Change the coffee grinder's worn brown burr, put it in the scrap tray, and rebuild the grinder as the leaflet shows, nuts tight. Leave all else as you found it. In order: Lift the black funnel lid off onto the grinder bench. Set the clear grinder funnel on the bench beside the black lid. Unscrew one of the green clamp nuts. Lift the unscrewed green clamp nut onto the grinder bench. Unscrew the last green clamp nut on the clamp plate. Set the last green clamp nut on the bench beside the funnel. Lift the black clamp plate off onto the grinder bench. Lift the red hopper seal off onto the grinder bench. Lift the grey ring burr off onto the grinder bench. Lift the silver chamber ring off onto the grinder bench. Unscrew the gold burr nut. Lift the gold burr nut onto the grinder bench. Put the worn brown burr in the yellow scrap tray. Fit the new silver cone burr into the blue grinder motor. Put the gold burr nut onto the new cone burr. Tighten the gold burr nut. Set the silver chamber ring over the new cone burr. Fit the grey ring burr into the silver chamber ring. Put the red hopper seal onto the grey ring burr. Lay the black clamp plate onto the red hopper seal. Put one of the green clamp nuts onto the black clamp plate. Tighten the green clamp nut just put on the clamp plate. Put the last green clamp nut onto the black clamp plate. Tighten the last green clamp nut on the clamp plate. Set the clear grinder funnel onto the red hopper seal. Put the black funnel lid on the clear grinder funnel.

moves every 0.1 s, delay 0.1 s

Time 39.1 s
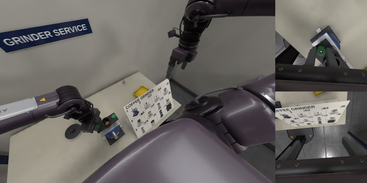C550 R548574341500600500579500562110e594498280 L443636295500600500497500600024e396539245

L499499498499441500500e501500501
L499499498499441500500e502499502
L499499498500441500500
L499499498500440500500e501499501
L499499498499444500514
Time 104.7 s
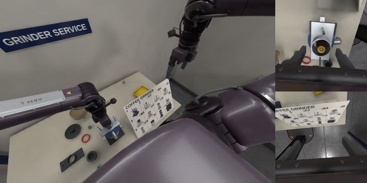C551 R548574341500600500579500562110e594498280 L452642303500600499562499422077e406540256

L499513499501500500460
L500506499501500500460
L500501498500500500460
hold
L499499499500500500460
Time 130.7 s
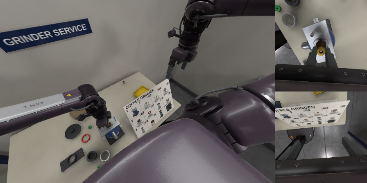C550 R548574341500600500579500562110e594498280 L453643303500600500464500593021e404545255

L500500498500441500500e501499501
L500500498500441500500e501499501
L500498498500444500500e501501501
L500488499500466500500e501490500
L500477498500488500500e502481499
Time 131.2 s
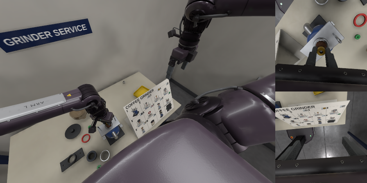C550 R548574341500600500579500562110e594498281 L453644303500600500401500510021e404546255

L500470498e501478497
L499470499e501477496
L499481499e502484498
L500493499
hold
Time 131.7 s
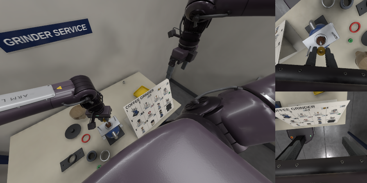C550 R548574342500600500579500562110e594498281 L452631303500600500400500499021e404535254

hold
L487503500500509500500
L473506501500518500500
L459510503500526499500
L451514504500532500500
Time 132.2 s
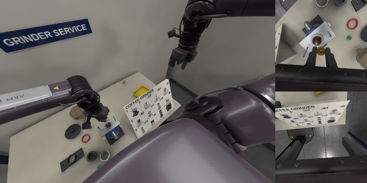C550 R548574341500600500579500562110e594498281 L447632304500600499401500513021e402535252

L451522504501535500500e493499492
L457530505501536500500
L466539505501537500500
L475548504500537500500
L484553501501537501500e503535510
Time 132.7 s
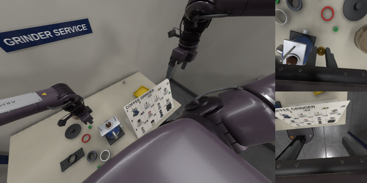C550 R548574342500600500579500562110e594498281 L423647307500600499429501571021e399537249

L491556499501537500500e501546507
L495555498501535500500e505547507
L498551498501533500500e509543507
L500538499501525500500e509533504
L501527498501515500500e506527501
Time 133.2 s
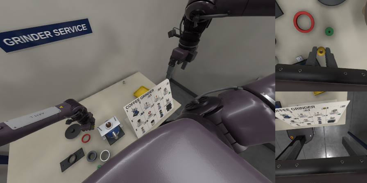C550 R548574341500600500579500562110e594498280 L418676308500600500489501599021e402558253

L501517498501507500500e504519500
L500512497
L500506498
L500501498500500500500
hold
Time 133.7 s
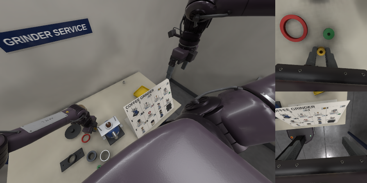C550 R548574341500600500579500562110e594498281 L418686307500600500503500600021e403567253

hold
L500500499500500500519
hold
hold
hold
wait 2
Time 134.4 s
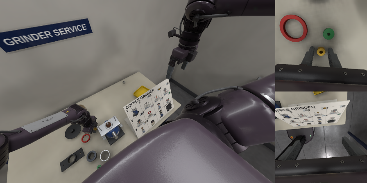C550 R548574342500600500579500562110e594498281 L418686307500600500503500600040e404567253

L500493498500501500500
L500480498
L501465499500503500500
L503452498500504500500
L507444498500505500500e490464495
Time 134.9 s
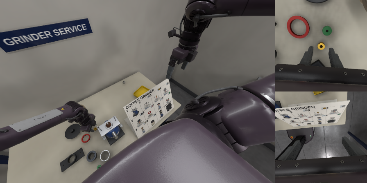C550 R548574341500600500579500562110e594498280 L418675307500600500507500600040e401561251

L511442498500506500500e494461495
L515442497499506500512e498462496
L518444497499506500500
L521446496500506500500
L525447496500506499500
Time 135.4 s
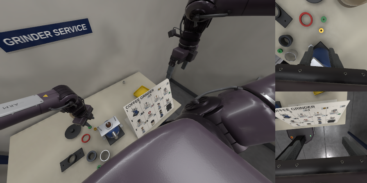C550 R548574342500600500579500562110e594498280 L426644306499600500518500598040e397541248

L529450495499506500500
L534455495499505500500
L536468495500505500500e514482508
L535487495500504500500e514491511
L530510494499504499500
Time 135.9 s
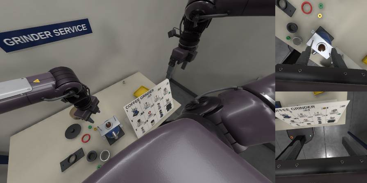C550 R548574342500600500579500562110e594498281 L443622305499600500528500596052e401528248

L523533495499505499500
L515546496500505500500
L508547497501505500500
L504538498501504500500
L502526498
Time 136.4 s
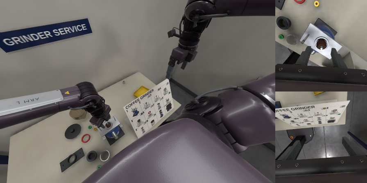C550 R548574341500600500579500562110e594498281 L453642303500600500536501593052e406537256

L500517499
L500515499e502507503
L499511499500500500460e503504503
L499505499500500500460
L500500499500500500460
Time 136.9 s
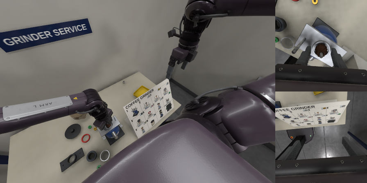C550 R548574341500600500579500562110e594498281 L453650303499600500537501593052e408543258

hold
L500499498500500500462
hold
L500494499
L500486499
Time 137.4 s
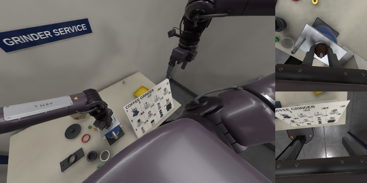C550 R548574341500600500579500562110e594498280 L453650303499600499537501593033e408543258

L500475498
L500465498
L500459499
L500456499
L500455499e500473491
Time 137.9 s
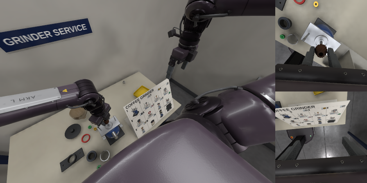C550 R548574341500600500579500562110e594498280 L453633303499600500537500593033e406535255

L500455500e502472491
L499459500500500500500e505470490
L500466499e506473491
L500478499e505483495
L500490499
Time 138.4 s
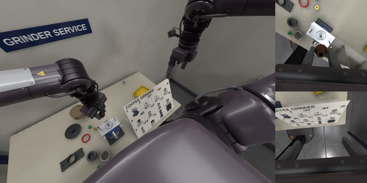C550 R548574342500600500579500562110e594498281 L453612304500600500537500593033e407520250

hold
hold
hold
B501499497
B504496490
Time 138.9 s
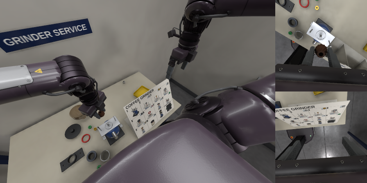C550 R548574342500600500579500562110e594498281 L453611304500600500537500593033e408518249

B508491480
B513486469
B517481459
B520477450
B522474442
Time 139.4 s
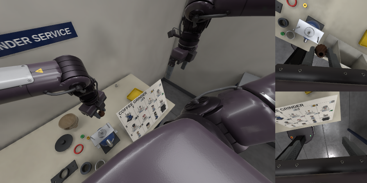C550 R548574342500600500579500562110e593498282 L453612304500600500537500593033e408518247

B525471435
B527468430
B528466426
B529465423
B530464421
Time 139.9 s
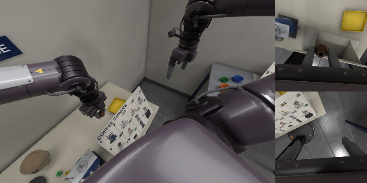C550 R549574342500600500579500562110e592498281 L453612304500600500537500593033e407518244

B530464422
B529465424
B528466427
B526469431
B524472437
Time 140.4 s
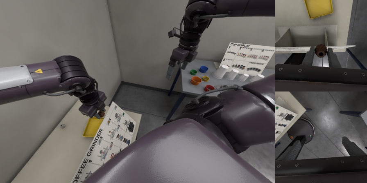C551 R548574341500600500579500562110e592498280 L453611303500600500537501593033e407518244

B521475445
B518479453
B515483462
B511488472
B507492482
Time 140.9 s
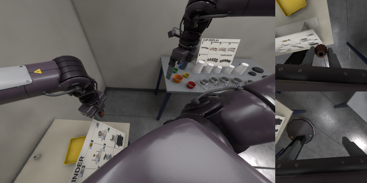C551 R548574341500600500579500562110e593498279 L453611303499600500537501593033e407518246

hold
hold
hold
hold
hold
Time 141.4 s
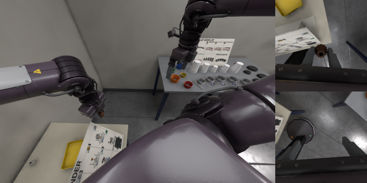C550 R548574341500600500579500562110e594498281 L453611304500600500537500593033e408518249

hold
L488499491
L473498480
L458497471
L448499466
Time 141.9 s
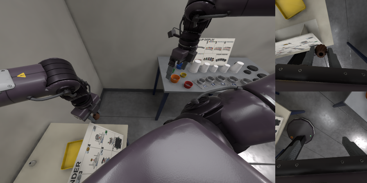C551 R548574341500600500579500562110e593498280 L445611298499600500537500593033e403518244

L447506466e472502457
L451516468e477506462
L459529472e480515471
L466542476e483522480
L470549478e486525486
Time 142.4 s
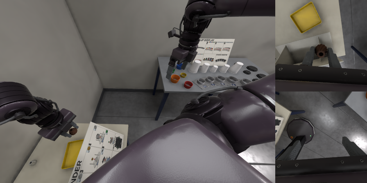C550 R548574342500600500579500562110e594498281 L419621283500600500537500593033e389522223

L471552480e488527490
L474553482e488534491
L477554484e488542489
L479554485e490546487
L480552485e493543487
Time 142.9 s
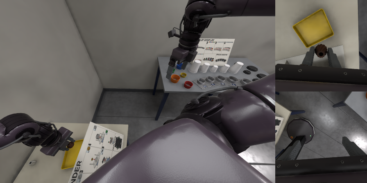C550 R548574342500600500579500562110e594498281 L405650273500600499537501593033e381539216

L483542487
L487530491e499520494
L492519495e500517496
L496511497e500511497
L498505498e500506498
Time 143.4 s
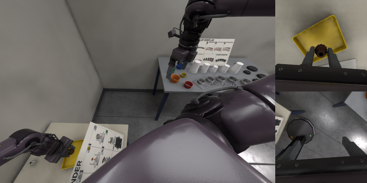C550 R549574342500600500579500562110e594498281 L398669268500600500537500593033e380555212

hold
hold
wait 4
L501499500
hold
hold
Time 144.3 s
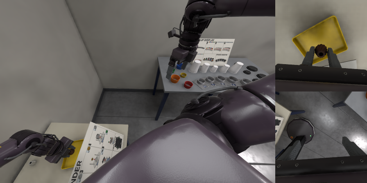C550 R548574342500600500579500562110e594498281 L397670268500600500537500593033e380557211

hold
L499511498
L499524497
L500528498
L500525499
L500520499
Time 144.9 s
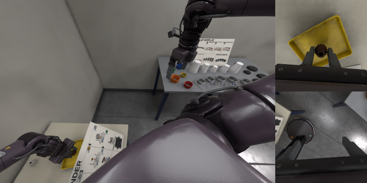C550 R548574342500600500579500562110e594498281 L397679268500600500537501593033e381561214

L500514499
L500507499
hold
hold
hold
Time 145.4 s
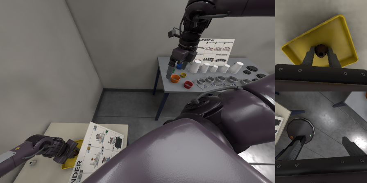C550 R548574342500600500579500562110e594498281 L397685268500600500537500593033e381565216

L500501500500500500514
L500501500501500500513
hold
L501501499500500500500
hold
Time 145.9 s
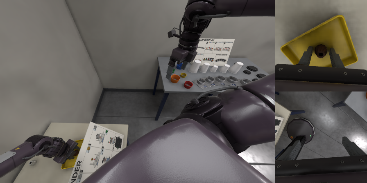C550 R548574342500600500579500562110e594498281 L397686268500600500537500593047e382565215

hold
L500496499
L499485499
L496473499500498500508e496484494
L484469496500491499500e495482488
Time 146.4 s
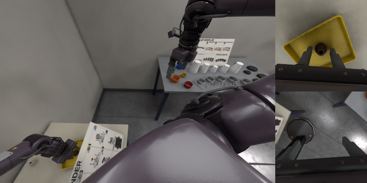C550 R548574342500600500579500562110e594498281 L397681268500600500537500593046e381564215

L472472492500481499500
L465482490500465498500
L464491491500452496500
L467498492501445495500
L470500493502444496500e500506484
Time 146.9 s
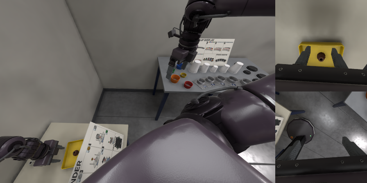C550 R548574342500600500579500562110e594498281 L380671265504600501477500597054e379559204

L473501494502445497500e501505484
L474501495503444498500e501507485
L475501495504444498500e501507486
L475501496504444499500
L474502496504444500500
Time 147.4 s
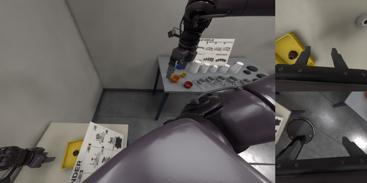C550 R548574342500600500579500562110e594498281 L365672262503599511404500527054e380562194

L473502495504444500500
L472502494505444501500
L470502493504444503500e501505500
L467502492503445503500
L464502491503448504500
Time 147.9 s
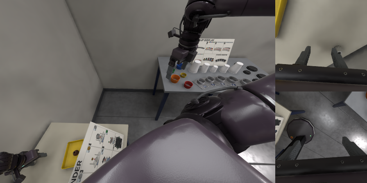C550 R548574342500600500579500562110e594498281 L349673259486598513430499428054e381566190

L466502490502459503500
L470501492501473502500
L478500493500486501500
L488501495500495501500
L495499498
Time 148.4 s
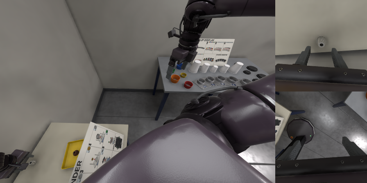C550 R549574342500600500579500562110e595498281 L333675255477597504479500402054e382570195

hold
L501499500500500500500
hold
hold
L502507500
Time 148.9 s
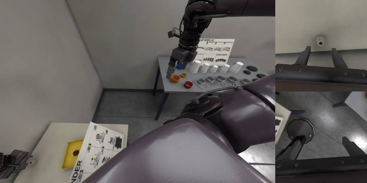C550 R549574342500600500579500562110e595498281 L332675255476597504480500402054e381570195

L502514500
L502517499
L502517499
L502517499
L501514500500500500460
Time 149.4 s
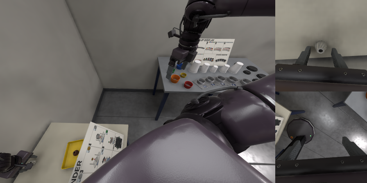C550 R549574342500600500579500562110e595498281 L333683255477597504480499402054e382574198

L501508500500500500460
L501501500501500501460
hold
L500499499500500500460
L500499499500500500463
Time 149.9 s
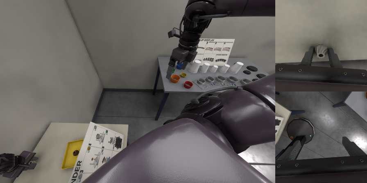C550 R549574342500600500579500562110e595498281 L333686255476597505480500402033e383576199

L501499499500500500500
hold
L501498499
L501491500e498493501
L500483500
L500480500
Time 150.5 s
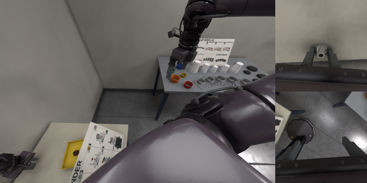C550 R549574342500600500579500562110e595498281 L333685255476597505480500402033e383575199

L502482500
L501489500
hold
hold
hold
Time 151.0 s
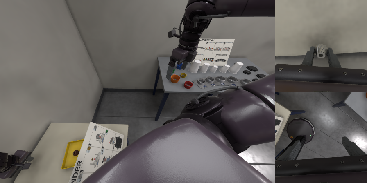C550 R549574342500600500579500562110e595498281 L333678255476597505480500402033e382572197

L508486502
L517472506500501500500
L526462510500502500500
L535459512500503500500
L542457515500506500500
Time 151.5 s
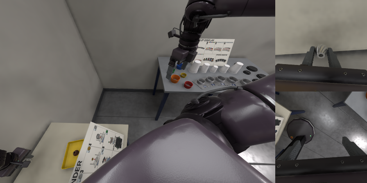C550 R549574342500600500579500562110e595498281 L340669258476597505478500402033e381568192

L545458518499509500500e497485498
L546461520499511500500
L546463521500513499500
L547464521500516499500
L548464520500518500500e497486513
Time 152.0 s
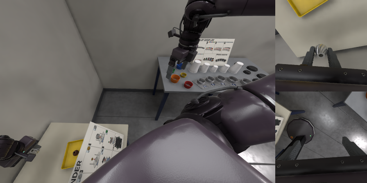C550 R548574342500600500579500562110e594498281 L363646268477597509461500408033e380560190

L550466519500519500500e497478519
Re500500502 L551468520499520500500e497470524
Re499500503 L551470521499522499500e499464528
L552471521500523499500e503463530
L554473520500523500500e505465530
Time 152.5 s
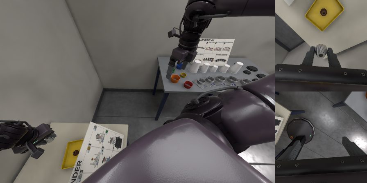C550 R548574342500600500579500562110e594498281 L390629280482597517430499428033e379548200

L555474519500523500500e509467534
L556475521500522499500e512470536
L556478522500520499500e514477538
L557481523500519500500e520476542
L557485522500517500500e524477543
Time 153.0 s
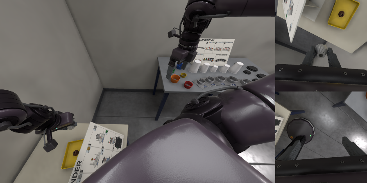C550 R548574342500600500579500562110e594498281 L420615292491597522407500463033e384531219

L557490520500513500500e526484543
L555495518500510499500e527493542
L543498515500506499500
L529500510
L514500504
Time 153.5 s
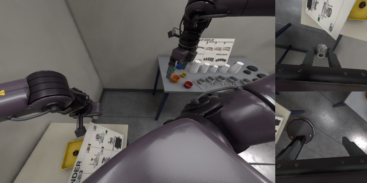C550 R548574342500600500579500562110e594498281 L449611302496597523401499485033e397523241

hold
L500499498
L500499498
hold
hold
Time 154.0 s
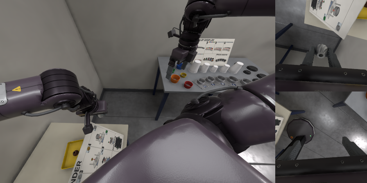C550 R548574342500600500579500562110e594498281 L453611304496597523401500485033e400523244

B499501502
B496504510
B491509520
B486513531
B482517541
